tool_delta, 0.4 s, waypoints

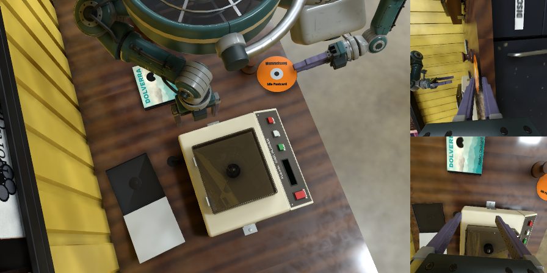R -25 893 296, 0 100 0, 95 0 31, 80. L 271 1023 495, -94 22 -27, 22 97 6, 15. Camera 1034, 0 96 27, 100 0 0

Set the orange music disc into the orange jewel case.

R500500500 L500500500500500500485
